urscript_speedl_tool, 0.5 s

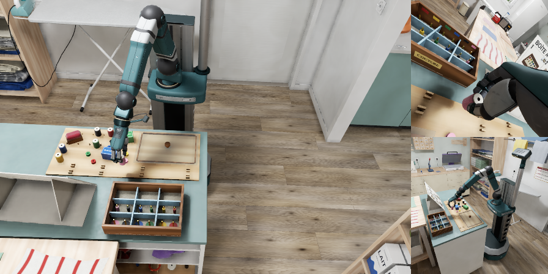R -289 1019 817, -1 100 -5, -30 -5 -95, 22, tips 15 29 124, 21 65 125, 4 66 126. Base. Camera 1133, 4 73 68, 100 -6 0

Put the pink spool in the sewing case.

speedl(in_tool([0.056, 0.163, -0.004, 0.01, 0.00, -0.09]), a=5)
rq_move(237)
set_thumb([-0.001, 0.002, -0.001])
set_index([0.000, 0.000, 0.000])
set_middle([0.000, 0.000, 0.000])
set_base([0.000, 0.000, 0.000])
